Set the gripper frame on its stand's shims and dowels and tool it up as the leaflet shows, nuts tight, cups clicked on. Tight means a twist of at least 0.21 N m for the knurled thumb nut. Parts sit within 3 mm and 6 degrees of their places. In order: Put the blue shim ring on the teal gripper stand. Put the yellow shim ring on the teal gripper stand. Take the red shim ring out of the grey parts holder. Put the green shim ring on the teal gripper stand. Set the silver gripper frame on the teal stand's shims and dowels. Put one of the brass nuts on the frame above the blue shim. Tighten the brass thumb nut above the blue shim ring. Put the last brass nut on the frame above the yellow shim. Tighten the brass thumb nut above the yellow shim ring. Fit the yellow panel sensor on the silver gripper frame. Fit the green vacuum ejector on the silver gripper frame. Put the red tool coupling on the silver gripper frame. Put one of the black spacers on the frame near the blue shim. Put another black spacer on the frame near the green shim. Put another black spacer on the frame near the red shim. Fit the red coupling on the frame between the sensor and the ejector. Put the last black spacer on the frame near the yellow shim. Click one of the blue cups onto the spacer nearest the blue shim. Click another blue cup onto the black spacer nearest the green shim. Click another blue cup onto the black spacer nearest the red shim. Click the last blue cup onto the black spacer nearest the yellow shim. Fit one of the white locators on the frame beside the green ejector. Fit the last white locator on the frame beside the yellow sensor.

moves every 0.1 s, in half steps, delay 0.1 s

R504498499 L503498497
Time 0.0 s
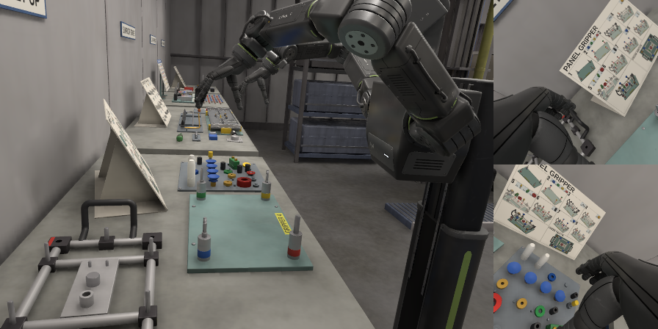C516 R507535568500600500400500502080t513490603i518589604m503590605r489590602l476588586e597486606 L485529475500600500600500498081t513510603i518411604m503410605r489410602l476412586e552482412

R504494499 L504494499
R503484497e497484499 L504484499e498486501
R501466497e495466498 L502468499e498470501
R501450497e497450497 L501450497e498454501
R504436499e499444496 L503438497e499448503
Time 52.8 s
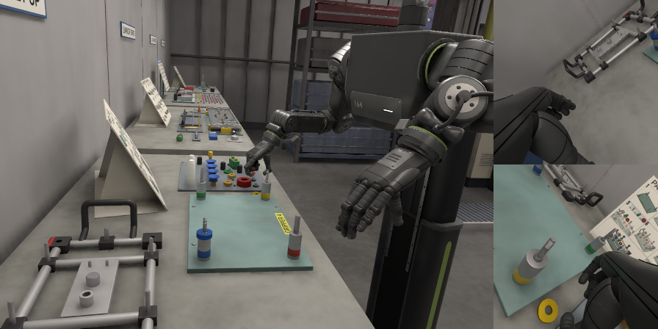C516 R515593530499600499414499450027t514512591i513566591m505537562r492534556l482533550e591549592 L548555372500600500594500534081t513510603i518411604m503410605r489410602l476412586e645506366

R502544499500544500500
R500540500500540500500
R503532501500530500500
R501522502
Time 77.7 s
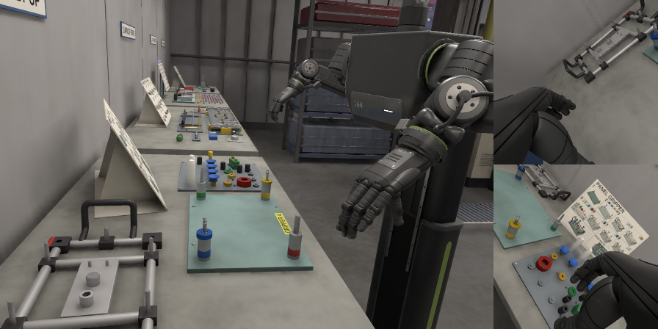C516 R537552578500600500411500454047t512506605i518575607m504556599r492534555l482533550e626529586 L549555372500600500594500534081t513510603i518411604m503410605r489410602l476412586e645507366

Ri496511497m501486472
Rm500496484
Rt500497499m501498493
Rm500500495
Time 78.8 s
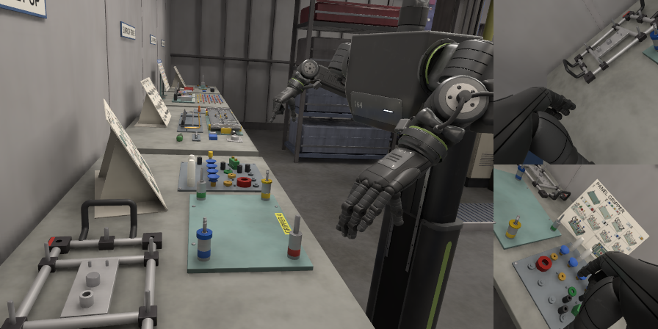C516 R537552578500600500411500454060t513490603i513588604m505537563r492534555l482533550e626529586 L549555372500600500594500534081t513510603i518411604m503410605r489410602l476412586e645507366

R487486500503496501500t500510499i499493500
R468486501503494501500t500514494i500488494
R448494502503492501500t500513488i500487489
R423510504501488502500t500511488i500489487
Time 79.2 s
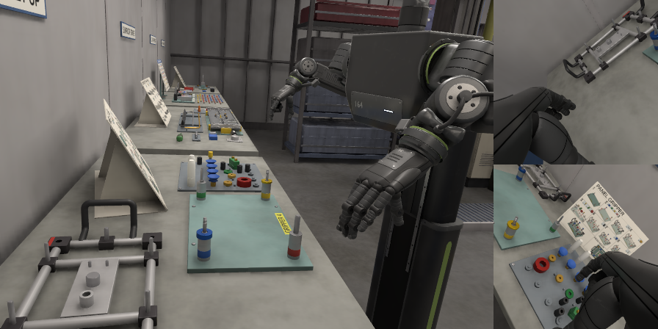C516 R532549578499600501413500451038t513504599i513574600m505537563r492534555l482533550e621528591 L549555372500600500594500534081t513510603i518411604m503410605r489410602l476412586e645507366

R408526505501484502500t500507494i500494494
R398544505503482503500t500507498i500494499m500500499r500500499
R393558504503480503500t500499499i500500498m501500500r499500500
R395572504504480505500t500500499i500501499m501500500e401526527
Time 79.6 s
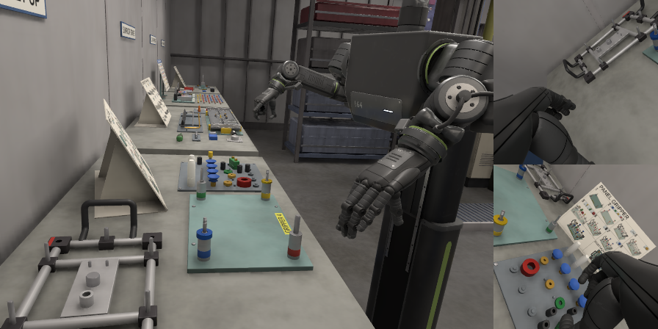C516 R515556579499600501419500442027t513512592i513567593m505537562r492534555l482533550e605529600 L549555372500600500594500534081t513510603i518411604m503410605r489410602l476412586e645507366

R401582503504480505500t500508499i501491497m500500499r500500499l500500499e406530517
R411590502504480505500t500500499i500498499m499500500r500500501l500500501e416528509
R420598503504478505500t500500499
R431606503505480507500r500500501
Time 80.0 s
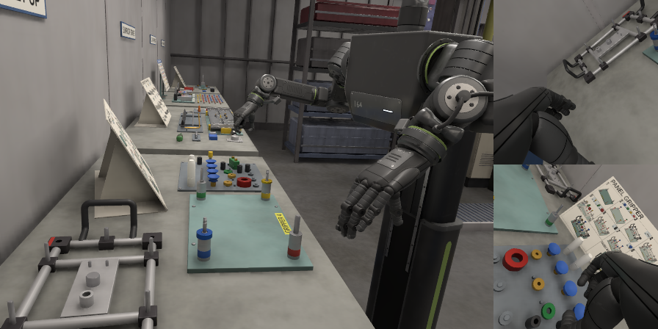C516 R500569579497600502425499433023t513514591i514563591m505537562r492534555l482533550e592532603 L548555372500600500594500534081t513510603i518411604m503410605r489410602l476412586e645507366

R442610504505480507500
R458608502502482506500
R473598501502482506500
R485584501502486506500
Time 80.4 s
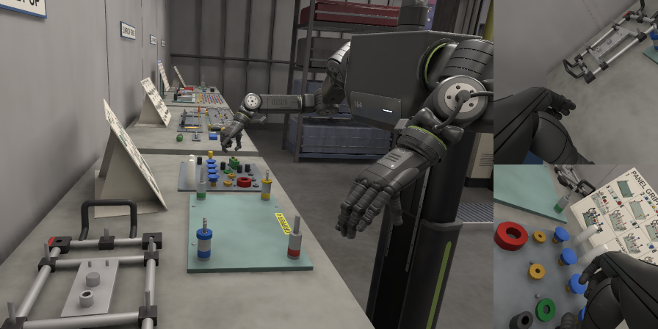C516 R490590580494600503435499424026t513512591i513566591m505537562r492534556l482533550e579537602 L548555372500600500594500534081t513510603i518411604m503410605r489410602l476412586e645506366

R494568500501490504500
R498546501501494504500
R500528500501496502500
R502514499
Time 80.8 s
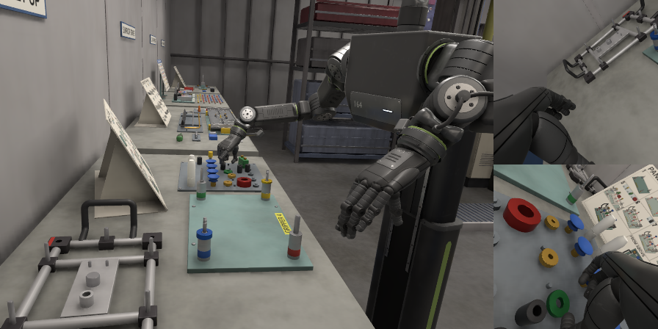C516 R489599580492600504439498421026t513512591i513566591m505537562r492534556l482533550e576540600 L548555372500600500594500534081t513510603i518411604m503410605r489410602l476412586e645506366

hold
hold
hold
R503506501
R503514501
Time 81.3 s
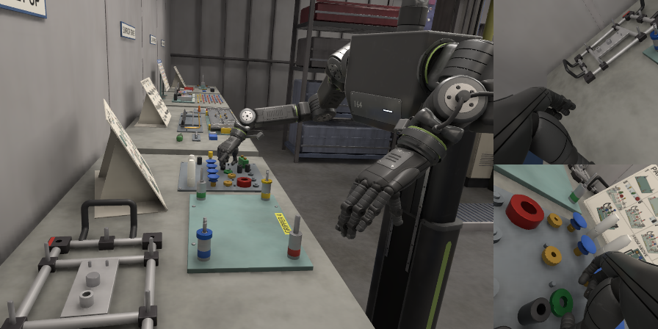C516 R489600580492600504439498420026t513512591i513566591m505537562r492534556l482533550e576541600 L548555372500600500594500534081t513510603i518411604m503410605r489410602l476412586e645506366

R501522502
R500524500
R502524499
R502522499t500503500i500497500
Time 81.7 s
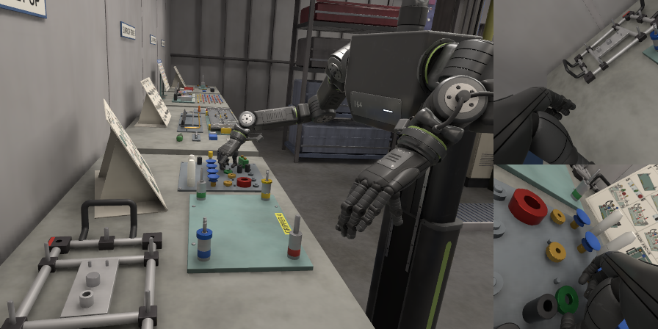C516 R489604580492600504439498420026t513512591i513566591m505537562r492534556l482533550e576543598 L548555372500600500594500534081t513510603i518411604m503410605r489410602l476412586e645506366

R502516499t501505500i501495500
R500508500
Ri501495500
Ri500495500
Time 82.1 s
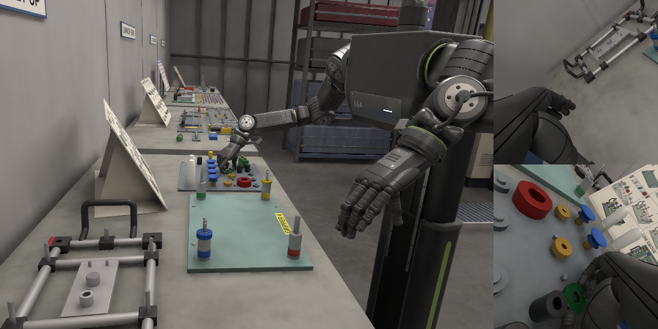C516 R489607580492600504439498420020t514516590i514561591m505537562r492534556l482533550e575544598 L548555372500600500594500534081t513510603i518411604m503410605r489410602l476412586e645506366

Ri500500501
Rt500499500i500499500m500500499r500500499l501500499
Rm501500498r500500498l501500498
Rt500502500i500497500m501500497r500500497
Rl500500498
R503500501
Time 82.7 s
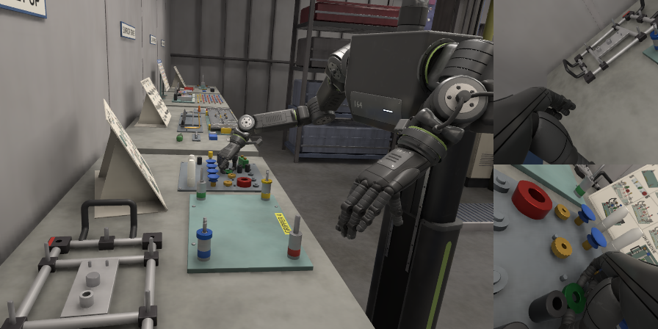C516 R489607580492600504439498420019t514516590i514559591m506537560r492534554l482533549e575544598 L548555372500600500594500534081t513510603i518411604m503410605r489410602l476412586e645506366

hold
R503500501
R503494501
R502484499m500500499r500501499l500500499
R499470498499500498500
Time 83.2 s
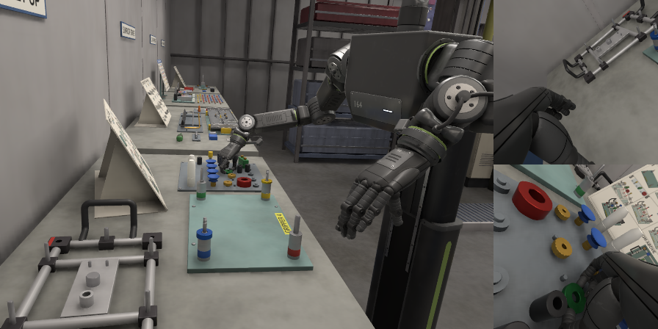C516 R489606580492600504439498421018t514517591i514559592m506537559r492534553l482533548e575543598 L548555372500600500594500534081t513510603i518411604m503410605r489410602l476412586e645506366

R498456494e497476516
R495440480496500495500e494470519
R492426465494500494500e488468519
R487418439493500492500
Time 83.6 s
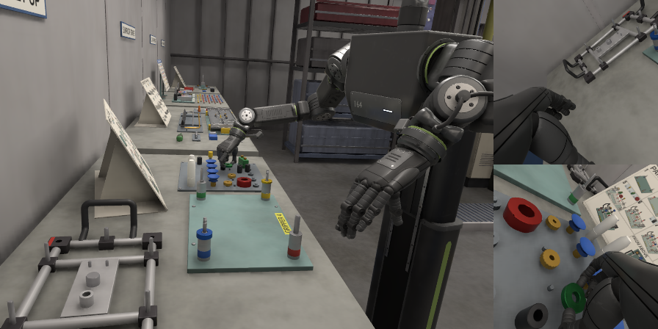C516 R488598578494600503439498421018t514517591i514559592m506537558r492535552l482533547e575540600 L548555372500600500594500534081t513510603i518411604m503410605r489410602l476412586e645506366

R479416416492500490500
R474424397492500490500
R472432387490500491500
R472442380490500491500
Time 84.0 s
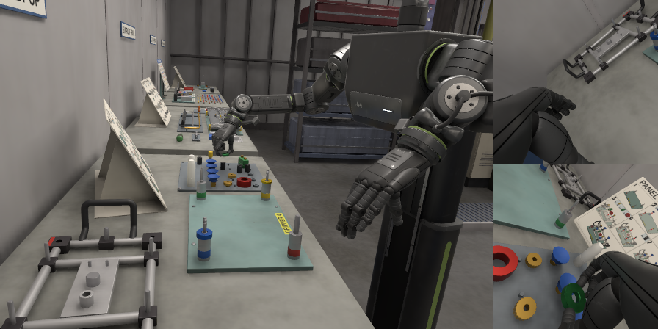C516 R485584563499600499439499421018t514517591i514559592m506537558r492535552l482533547e569535603 L548555372500600500594500534081t513510603i518411604m503410605r489410602l476412586e645506366

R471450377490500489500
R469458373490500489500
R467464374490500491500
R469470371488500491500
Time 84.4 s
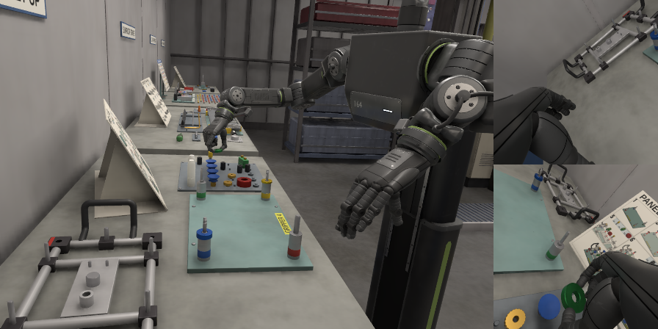C516 R479576539507600494439499421018t514517591i514559592m506537558r492535552l482533547e552532600 L548555372500600500594500534081t513510603i518411604m503410605r489410602l476412586e645506366

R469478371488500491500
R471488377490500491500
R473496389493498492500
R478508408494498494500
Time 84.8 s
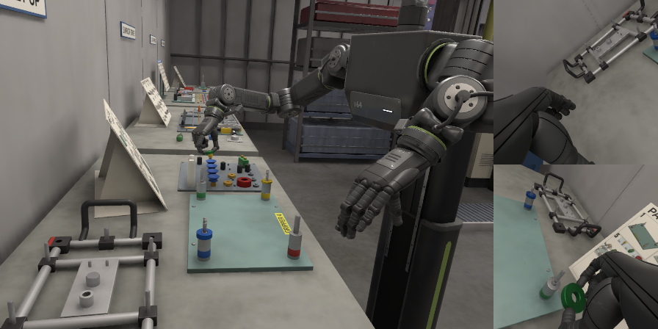C516 R474573518513598489439499421018t514517591i514559592m506537558r492535552l482533547e539540587 L548555372500600500594500534081t513510603i518411604m503410605r489410602l476412586e645506366

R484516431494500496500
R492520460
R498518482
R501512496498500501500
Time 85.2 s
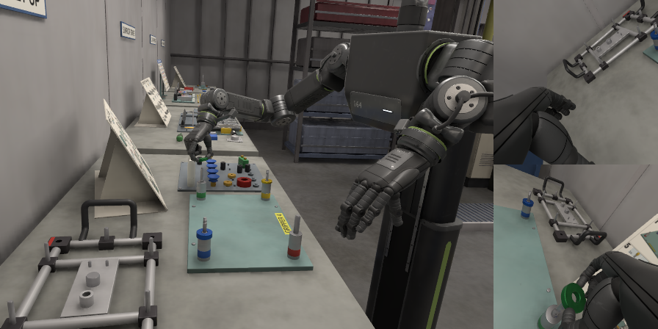C516 R471576508515598486439499421018t514517591i514559592m506537558r492535552l482533547e535545580 L548555372500600500594500534081t513510603i518411604m503410605r489410602l476412586e645507366

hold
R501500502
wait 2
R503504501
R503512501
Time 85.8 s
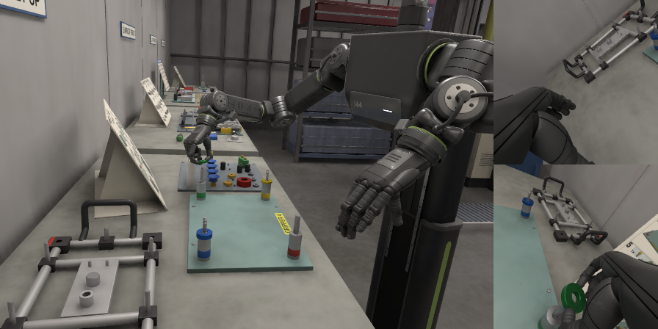C516 R471577508515598486439498421018t514517591i514559592m506537558r492535552l482533547e535545580 L548555372500600500594500534081t513510603i518411604m503410605r489410602l476412586e645507366

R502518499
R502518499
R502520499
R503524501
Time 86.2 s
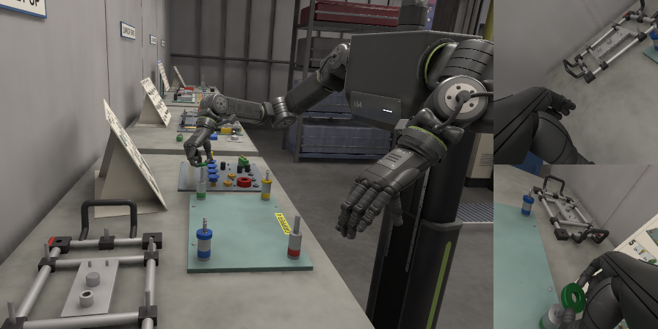C516 R471580508515598486439498421018t514517591i514559592m506537558r492535552l482533547e535546579 L548555372500600500594500534081t513510603i518411604m503410605r489410602l476412586e645507366

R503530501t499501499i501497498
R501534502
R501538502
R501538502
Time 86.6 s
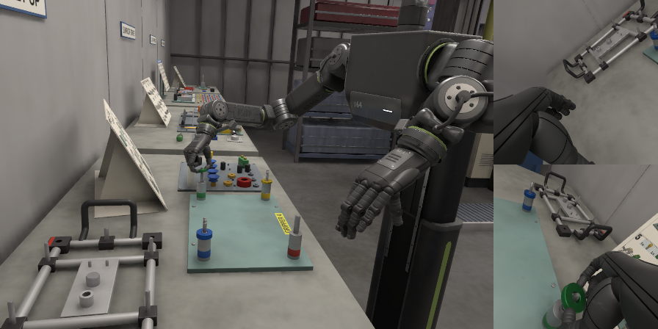C516 R471585508516598486439498421018t513517591i514559591m506537558r492535552l482533547e537548578 L548555372500600500594500534081t513510603i518411604m503410605r489410602l476412586e645507366

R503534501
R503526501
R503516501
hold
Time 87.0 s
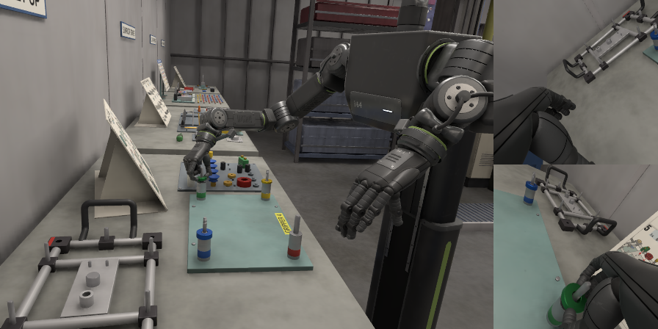C516 R471591508516598486439498421018t513517591i514559591m506537558r492535552l482533547e538550577 L548555372500600500594500534081t513510603i518411604m503410605r489410602l476412586e645507366

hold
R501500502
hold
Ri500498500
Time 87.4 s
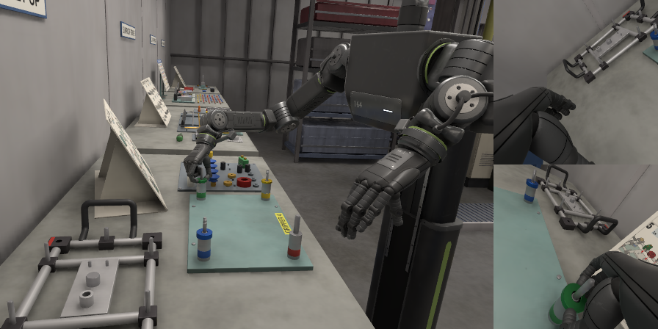C516 R471592508515598486439498421018t513517591i515559591m506537558r492535552l482533547e538550577 L548555372500600500594500534081t513510603i518411604m503410605r489410602l476412586e645506366

R501498502t500501500i500499500
R501494502t500499500i500501500
R501486502t500498500i500501500
R501476502t500497500i500502500
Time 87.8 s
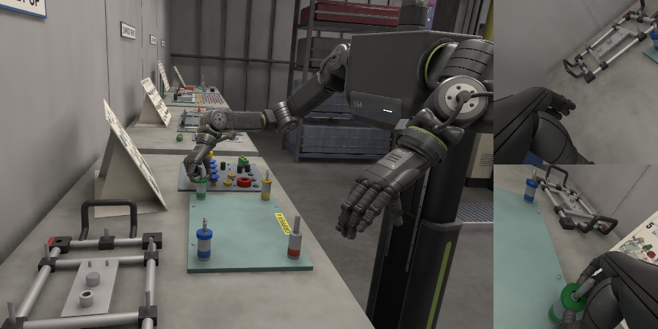C516 R471592508515598486439498421019t513517591i514560591m506537558r492535552l482533547e538550577 L548555372500600500594500534081t513510603i518411604m503410605r489410602l476412586e645506366

R501460502i500502500
R503448508503498501500t499497500i499505500
R509442526506496504500m500500502r500500502l500500501
R518448549508494506500t500499500m500500503r500499502
